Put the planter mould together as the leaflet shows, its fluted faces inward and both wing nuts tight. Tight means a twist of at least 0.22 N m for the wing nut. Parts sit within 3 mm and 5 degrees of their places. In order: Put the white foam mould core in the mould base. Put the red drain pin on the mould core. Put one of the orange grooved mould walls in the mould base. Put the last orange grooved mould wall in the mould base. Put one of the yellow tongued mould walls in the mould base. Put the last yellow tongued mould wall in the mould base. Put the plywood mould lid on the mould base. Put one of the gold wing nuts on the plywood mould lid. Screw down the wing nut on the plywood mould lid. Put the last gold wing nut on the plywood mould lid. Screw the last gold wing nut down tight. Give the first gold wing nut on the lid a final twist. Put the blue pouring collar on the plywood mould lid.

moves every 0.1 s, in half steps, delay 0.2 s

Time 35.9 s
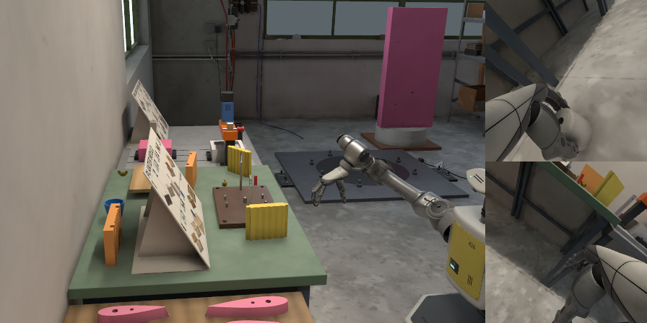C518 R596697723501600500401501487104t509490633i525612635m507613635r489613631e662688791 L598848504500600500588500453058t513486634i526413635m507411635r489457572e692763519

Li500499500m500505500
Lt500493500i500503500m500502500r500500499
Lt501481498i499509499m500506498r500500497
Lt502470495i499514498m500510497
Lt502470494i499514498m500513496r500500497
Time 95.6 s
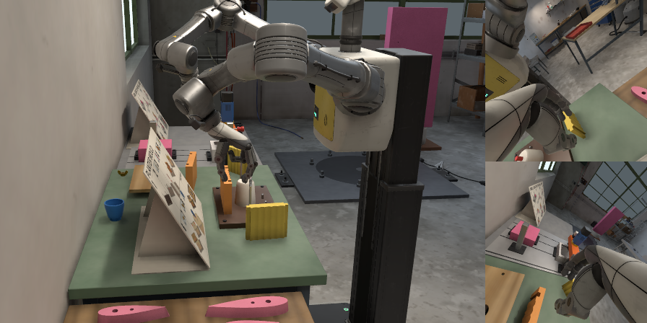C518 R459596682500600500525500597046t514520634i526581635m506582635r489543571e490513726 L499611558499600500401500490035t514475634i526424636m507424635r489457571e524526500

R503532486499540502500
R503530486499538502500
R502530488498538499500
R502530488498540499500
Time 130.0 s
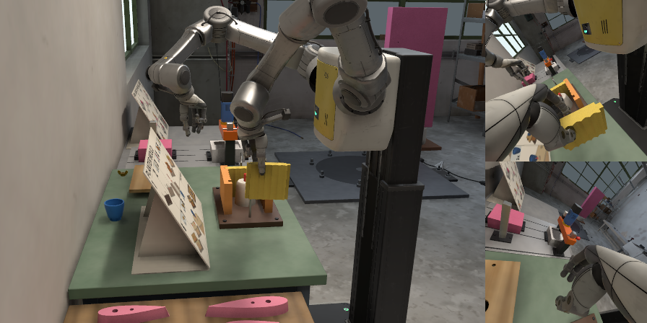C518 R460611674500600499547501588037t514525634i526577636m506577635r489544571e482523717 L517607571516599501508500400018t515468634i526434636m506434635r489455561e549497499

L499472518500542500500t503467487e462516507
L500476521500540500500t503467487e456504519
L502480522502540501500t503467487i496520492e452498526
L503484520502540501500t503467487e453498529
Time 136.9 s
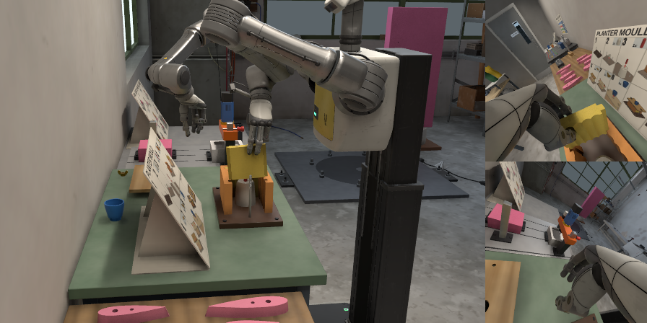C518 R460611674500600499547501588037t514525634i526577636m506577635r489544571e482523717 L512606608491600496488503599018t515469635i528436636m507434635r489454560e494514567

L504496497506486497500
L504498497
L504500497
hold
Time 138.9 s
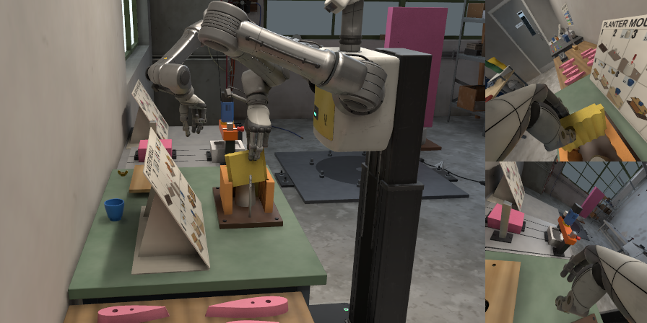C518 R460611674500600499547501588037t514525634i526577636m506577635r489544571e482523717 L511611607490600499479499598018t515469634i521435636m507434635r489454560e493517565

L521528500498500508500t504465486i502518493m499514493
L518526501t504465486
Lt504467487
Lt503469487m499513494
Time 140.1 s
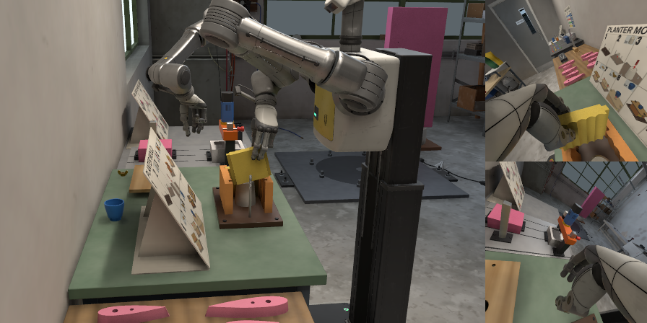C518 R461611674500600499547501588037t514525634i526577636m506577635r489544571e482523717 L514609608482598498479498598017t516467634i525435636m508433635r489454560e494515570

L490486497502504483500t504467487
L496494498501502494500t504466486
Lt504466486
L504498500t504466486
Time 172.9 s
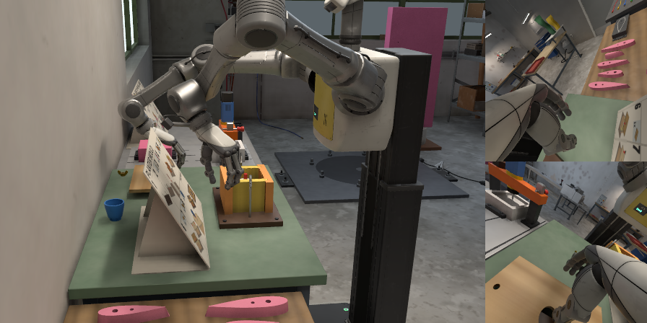C518 R436642675499600507599500513074t511506634i525595635m506596635r489596631e474556708 L490612554504600507415500552036t514475634i525423636m507423635r489456571e515510518

L478496418495460502500
L480496419495460502500
L482494420495460502500
L481494422493462501500
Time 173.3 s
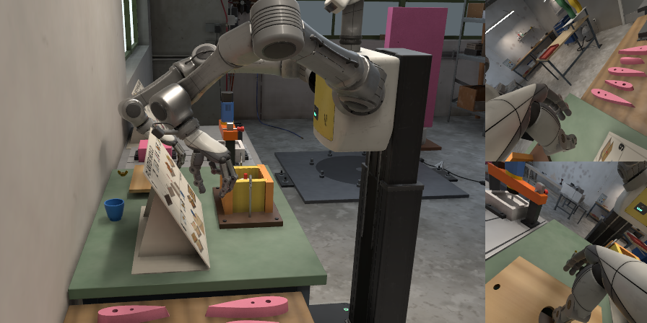C518 R436641675498600507599501512074t511506634i525595635m506596635r489596631e474555708 L485612535501600505402500522036t514475634i525423636m507423635r489456571e522514507

L481494422495462502500e508512486
R502498501 L483494425495462502500e506510489
L488494442495470502500
hold
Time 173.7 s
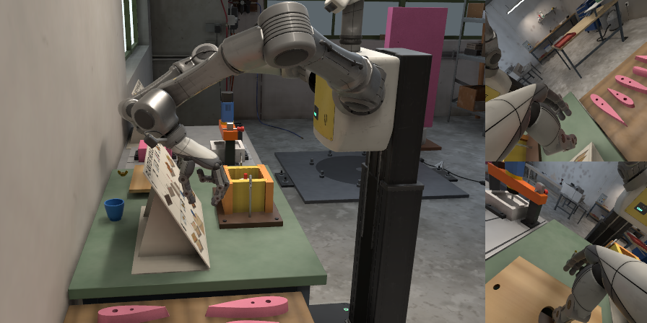C518 R436641675498600507599501512074t511506634i525595635m506596635r489596631e474555708 L481611518500600502400500494036t514475634i525423636m507423635r489456571e526517501

L500498496
hold
hold
hold
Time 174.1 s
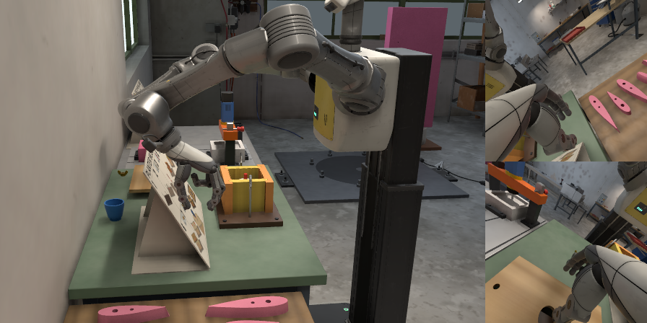C518 R436641675498600507599501512074t511506634i525595635m506596635r489596631e474555708 L479611512500600500401500484036t514475634i525423636m507423635r489456571e528518500

hold
L503496504
L502496505
hold
hold
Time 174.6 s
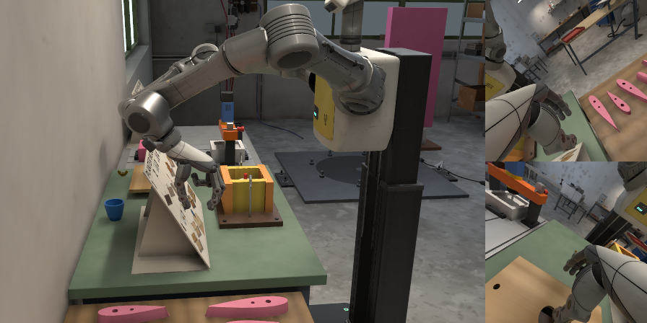C518 R436641675498600507599501512074t511506634i525595635m506596635r489596631e474555708 L479610512500600500401500484036t514475634i525423636m507423635r489456571e528518500

hold
R504514502
R505530503498498499500
R505542503
R504542502
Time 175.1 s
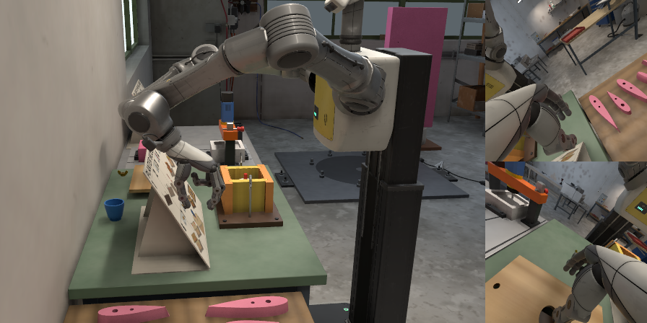C518 R436643675498600507599501512074t511506634i525595635m506596635r489596631e474556708 L479610513500600500401500484036t514475634i525423636m507423635r489456571e527518500

R502534501
R504524502
hold
R504502502
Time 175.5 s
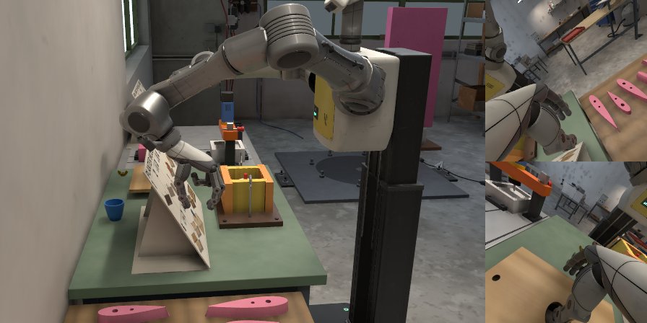C518 R436651675499600507599500513074t511506634i525595635m506596635r489596631e474562706 L479610513500600500401500484036t514475634i525423636m507423635r489456571e527518500

hold
hold
Rt501503500i500497500m500496500r500497500
Rt501505500i500495500m500495500r500495500
Rt501505500i500495500m500495500r500495500
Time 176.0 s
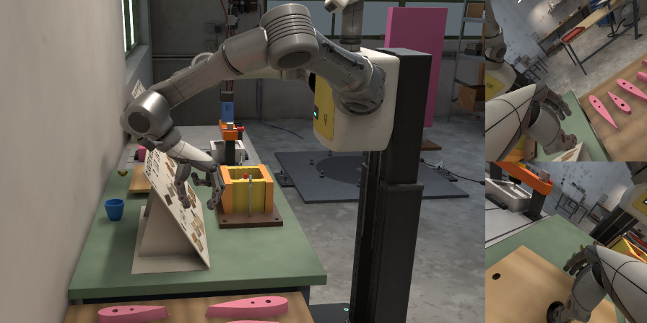C518 R437652676499600506599500513073t511506634i525595635m506596635r489596631e474563706 L479610513500600500401500484036t514475634i525423636m507423635r489456571e527518500

Rt501505500i500495500m500495500r500495500
Rt501504500i500495500m500495500r500495500
Rt501504500i500495500m500495500r500495500
Rt501504500i500495500m500495500r500495500
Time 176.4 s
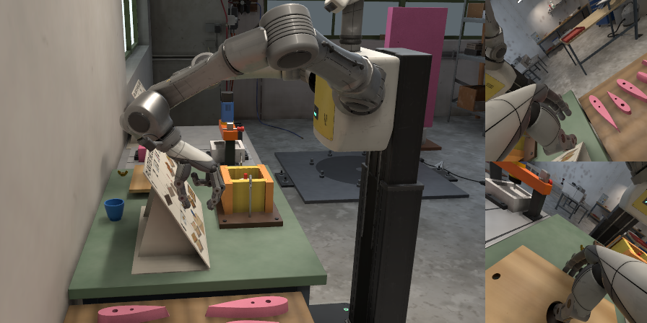C518 R437652675499600506599500513061t512512634i525589635m506589635r489590631e474563706 L479610513500600500401500484036t514475634i525423636m507423635r489456571e527518500

Rt501504500i500501500m501500500r500495500
Rt500507500i500497500m500499500r500495500
Rt501522497i499489499m500495499r500497500
Rt503534492i499481497m499490498r500495499
Rt503537490i498480496m500489497r500494499
Rt503538489i498478495m500487497
R504492502t503538489
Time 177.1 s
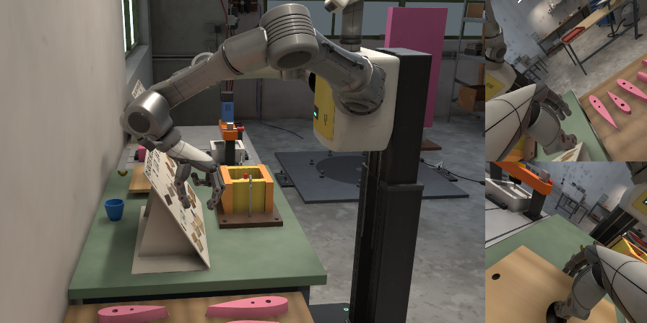C518 R437652675499600506599500513052t513517634i525585635m507585635r489585632e474563706 L479610513500600500401500484036t514475634i525423636m507423635r489456571e527518500

R504480502t503538489
R502466501t503538489
R502454501t503538489
R504456502t503538489
Rt503538489
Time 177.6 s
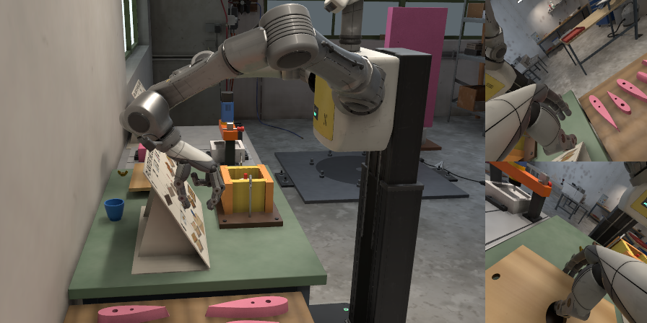C518 R437650676499600507599500513052t513517634i525585635m507585635r489585631e474561707 L479610513500600500401500484036t514475634i525423636m507423635r489456571e527518500

Rt503538489
Rt503538489
Rt503538489
R502484501t503538489
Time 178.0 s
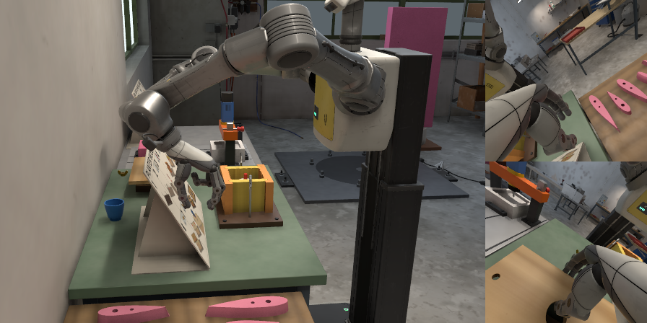C518 R437644676499600507599500513052t513517634i525584635m507585635r489585631e474557708 L479610513500600500401500484036t514475634i525423636m507423635r489456571e527518500

R502464501t503538489
R502440501t503538489
R504418500t503538489e501450503
R503398499t503538489
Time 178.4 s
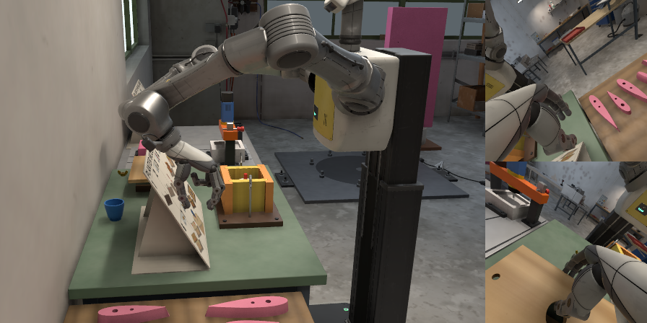C518 R436642676499600507599500513052t513517634i525584635m507585635r489585631e474556708 L479610513500600500401500484036t514475634i525423636m507423635r489456571e527518500

R502386501t503538489i499479496
R503382499t503538489
R504384500t503538489
R507384499t503538489
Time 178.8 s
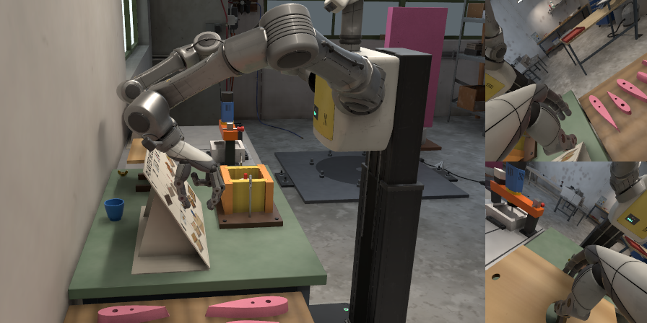C518 R437623675499600506599501513052t513517634i525584635m507585635r489585631e476543711 L479610513500600500401500484036t514475634i525423636m507423635r489456571e527518500

R514384496t503538489
R527388487t503538489e516440500
R547400475t503538489
R565418464t503538489
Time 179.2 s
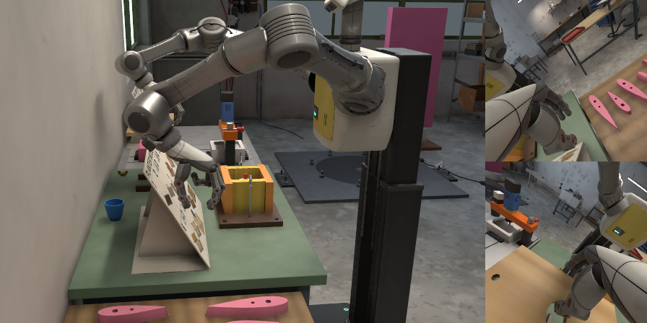C518 R438599675499600506599501513052t513517634i525584635m507585635r489585631e479531714 L479610513500600500401500484036t514475634i525423636m507423635r489456571e527518500

R582440453499500502500t503538489
R592462447t503538489
R597480445t503538489
R598492444t503538489e506482497
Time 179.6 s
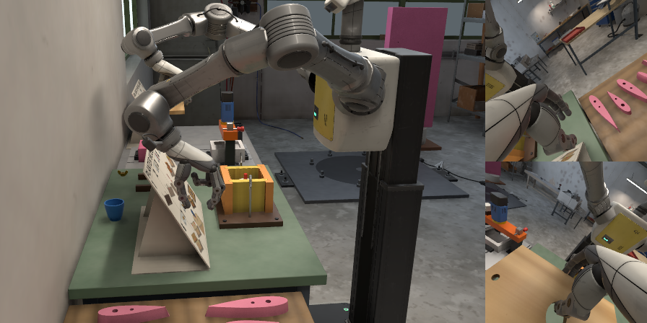C518 R449583668498600507599501513052t513517634i525584635m507585635r489585631e483519717 L479610513500600500401500484036t514475634i525423636m507423635r489456571e527518500

R599496442t503538489e505482491
R599498442t503538489e501486485
R599500442497500501500t503538489e499490481
R597502441t503538489e495490475
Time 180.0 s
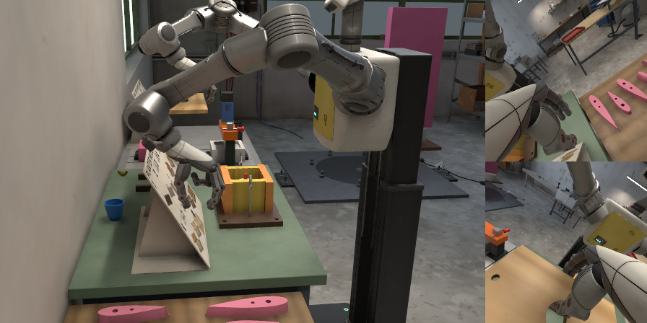C518 R469580656497600507599502514052t513517634i525584635m507585635r489585631e486514717 L479610513500600500401500484036t514475634i525423636m507423635r489456571e527518500

R597504441t502538489e493492467
R597504441t502538489m499488497e491492461
R600502440t502538489e492490452
R599506442t502538489e491492450
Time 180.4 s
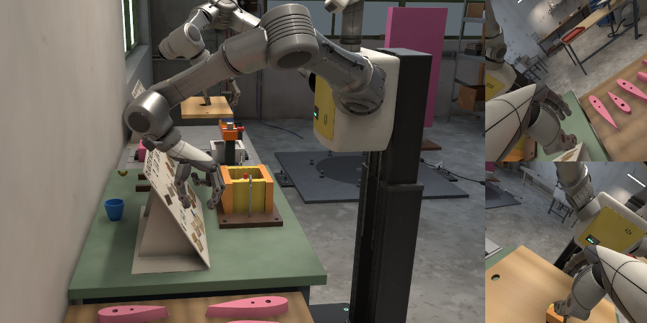C518 R488581644496600507599503514052t513517634i525584635m507585635r489585631e486511713 L479610513500600500401500484036t514475634i525423636m507423635r489456571e527518500

R597520445t502538489e488500446
R589544452t502538489e481514442
R574570460t502538489e476530439
R552592471497500501500t502538489
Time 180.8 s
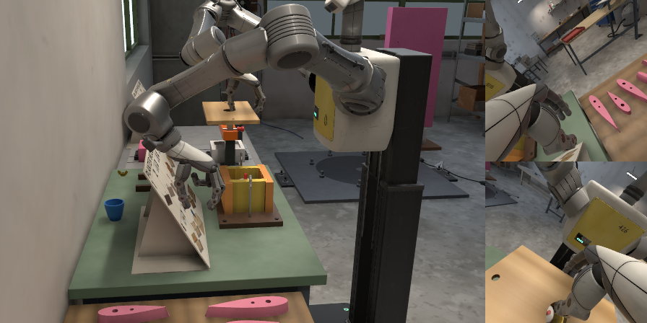C518 R508583632496600507599503514052t513517634i525584635m506585635r489585631e484508702 L479611513500600500401500484036t514475634i525423636m507423635r489456571e527518500

R529604484t502538489
R515600492t502538489
R508590498t502538489
R505572498t502538489
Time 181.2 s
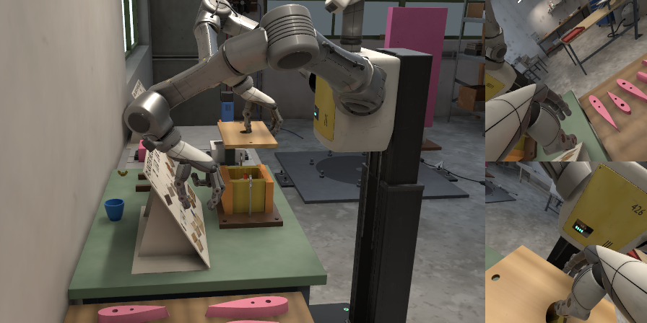C518 R518600626496600507599503514052t513517634i525584635m506585635r489585631e479515690 L479611512500600500401500484036t514475634i525423636m507423635r489456571e527518500

R504554500t502538489
R504532502t502538489
R502512501t502538489m499488498
Rt502538489
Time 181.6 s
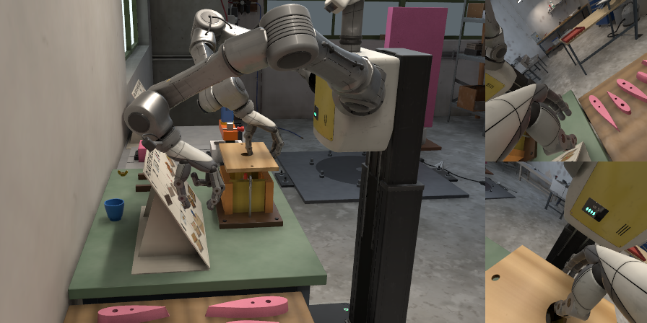C518 R519616625496600506599503514052t513517634i525584635m506585635r489585631e476526686 L479610513500600500401500485036t514475634i525423636m507423635r489456571e527518500

Rt502538489
Rt502538489
R500500504t502538489m500488497
R499506506499502502500t502538489
R499506506t502538489
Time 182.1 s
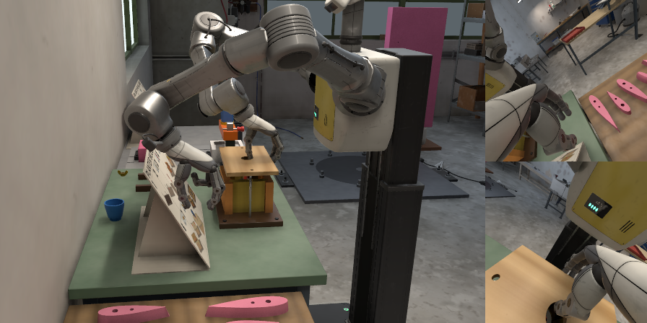C518 R519618625496600506599503514052t513517634i525584635m506585635r489585631e475527685 L479610513500600500401500484036t514475634i525423636m507423635r489456571e527518500

R500502504t502538489
Rt502538489
R502498501499500502500t502538489
Rt502538489
Rt502538489
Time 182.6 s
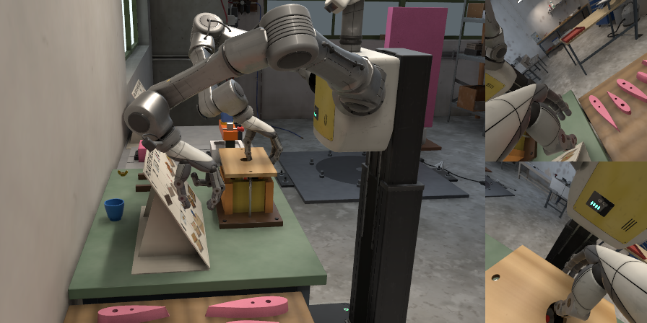C518 R519620625496600506599503513052t513517634i525584635m506585635r489585631e475528686 L479610513500600500401500484036t514475634i525423636m507423635r489456571e527518500

R502498501498500504500t502538489
R504502502t501538489r501494499
R504506502t501538489
R503508504t501538489
Rt501538489
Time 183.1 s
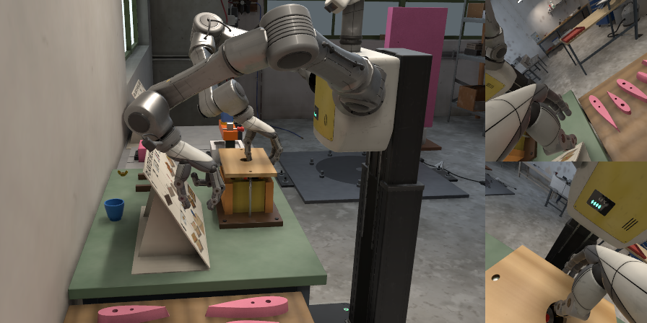C518 R519620625495600505599504513052t513517634i525584635m506585635r489585631e475528686 L479610513500600500401500484036t514475634i525423636m507423635r489456571e527518500

Rt501538489
Rt501538489
Rt501538489
R504504502t501538489
R504518502t501538489
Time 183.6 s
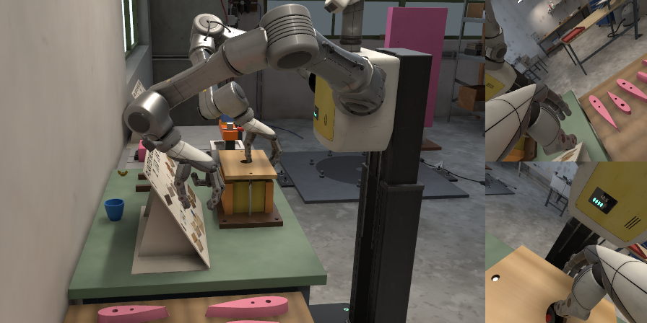C518 R519621625495600505599504513052t513516634i525584635m506585635r489585631e475529686 L479610513500600500401500484036t514475634i525423636m507423635r489456571e527518500

R501526503t501538489r500494499
R501526503t501538489
R502520501t501539489
R504516502t501539489
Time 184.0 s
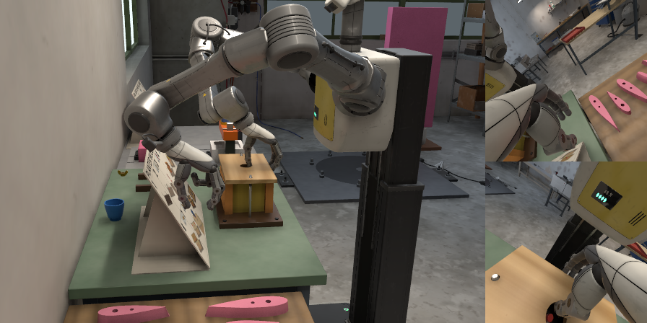C518 R519626625495600505599504513052t513516634i525584635m506585635r489585631e474531685 L479611513500600500401500484036t514475634i525423636m507423635r489456571e527518500

R504510502t501539489
Rt501538489
Rt501539489
Rt501539489
Rt501539489m500489498
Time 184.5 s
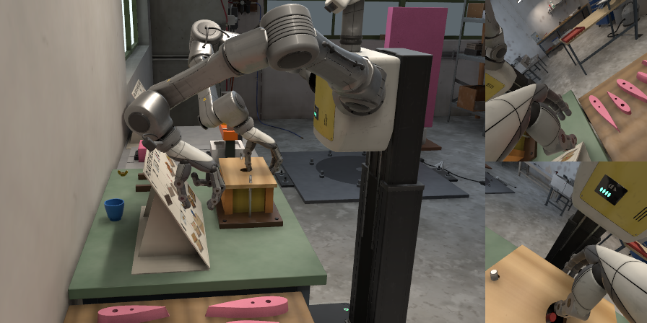C518 R519628625495600505599504513052t513516634i525584635m506584635r489584631e474534684 L479610513500600500401500484036t514475634i525423636m507423635r489456571e527518500

R501504503500500500500t500520497i499490499m500494499r500497500
Rt500499500i500499500m500499500r500499500
Ri500501500m500501500r500501500
hold
Rt500501500i500501500m500501500r500502500
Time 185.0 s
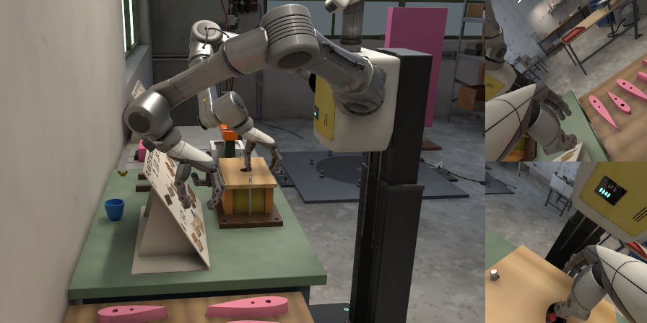C518 R519628625496600505599504513055t513514634i525585635m507585635r489585631e474534684 L479610513500600500401500484036t514475634i525423636m507423635r489456571e527518500

Rt500500499i500501500m500501500
Rt499496500i500505500m500505500r500505500
Rt499493500i500508500m500508500r500506500
Rt499496500i500505500m500506500
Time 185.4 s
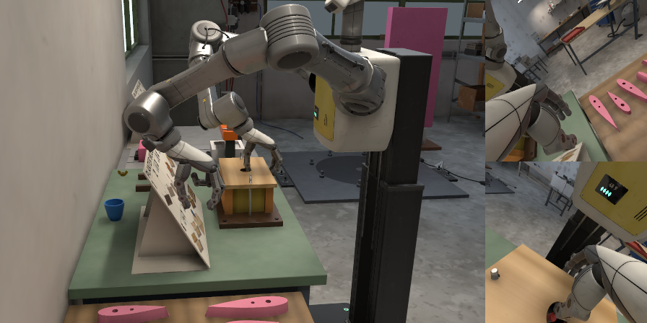C518 R519629625495600505599504513057t513514634i525587635m507587635r489587631e474534684 L479611513500600500401500484036t514475634i525423636m507423635r489456571e527518500

Rt500499500i500501500m500501500r500501500
Rt500502500i500498500m500498500
Rm500497500
hold
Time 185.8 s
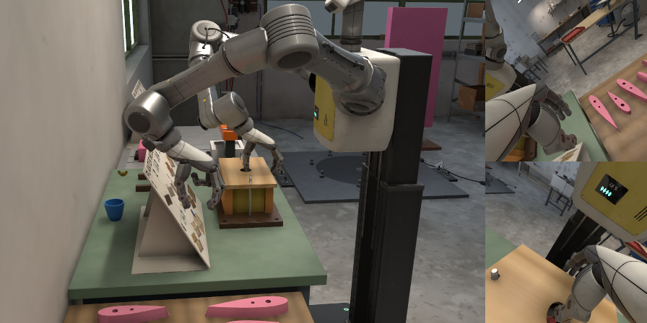C518 R519629625495600505599504513068t512509634i525592635m507593635r489592631e474534684 L479610513500600500401500484036t514475634i525423636m507423635r489456571e527518500

Rm500499500
hold
R503492504
R503480504
R501468503
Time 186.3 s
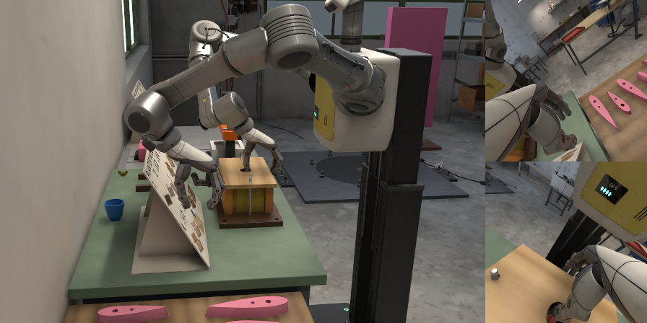C518 R519629625495600505599504513064t512511634i525591635m507591635r489592631e474534684 L479610513500600500401500484036t514475634i525423636m507423635r489456571e527518500

R501462503
R501468503
R501482503
hold
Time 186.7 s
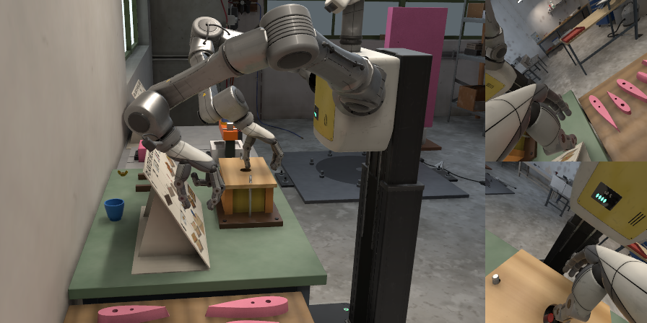C518 R519624625495600505599504513064t512511634i525591635m507591635r489592631e474531685 L479610513500600500401500484036t514475634i525423636m507423635r489456571e527518500

hold
hold
hold
hold
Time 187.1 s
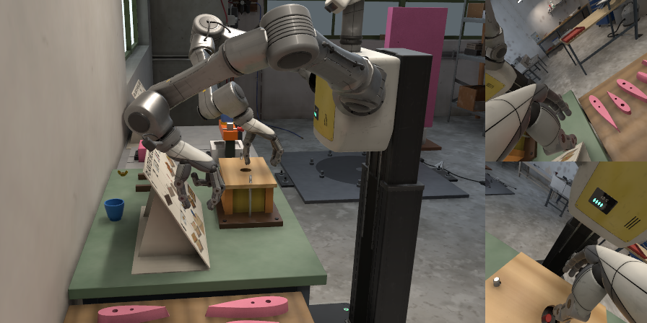C518 R519621625495600505599504513064t512511634i525591635m507591635r489592631e475529686 L479610513500600500401500484036t514475634i525423636m507423635r489456571e527518500

Rt500498501i499503501m499495499r500498500
Rt498492501i496510501m499477489r499483495
Rt498485500i494514500m499464469r499459476
Rt497483499i493514499m500465455r500458455
Rt498488498i495511498m501481464r500474449
Rr501493467
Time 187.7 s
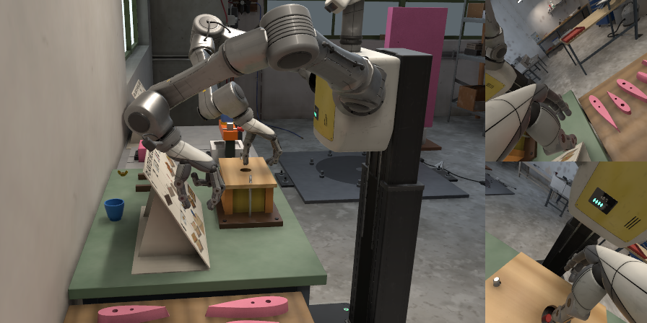C518 R519621625495600505599504513065t511505635i523599636m506574628r488579628e475529686 L479610513500600500401500484036t514475634i525423636m507423635r489456571e527518500

Rm501498493
Rm500500494r501500496
R500496504500498500500t501504501i500498501
R484486512500490500500t501508501i500495501
